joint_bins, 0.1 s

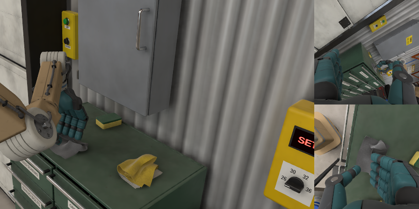R joints 16 34 93 31 -102 36, 499 -434 70, 10 -7 -99, 86 -50 12, 29, tips 0 -32 181, 43 23 184, 14 23 184, -14 23 184, -43 23 184. L joints 32 17 33 114 -74 36, 645 133 100, 42 -91 -3, -44 -23 87, 156, tips 0 96 180, 43 -93 184, 14 -93 184, -14 -93 184, -43 -93 184. Torso joints 740. Camera -475 -667 634, 91 -8 -40, -4 -99 9

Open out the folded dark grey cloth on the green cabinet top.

127 126 126 125 132 126 34 128 136 127 128 123 128 128 123 128 128 123 128 128 123 128 129 128 127 128 128 128 255 128 128 128 128 128 128 128 128 128 128 128 128 128 128 128 128
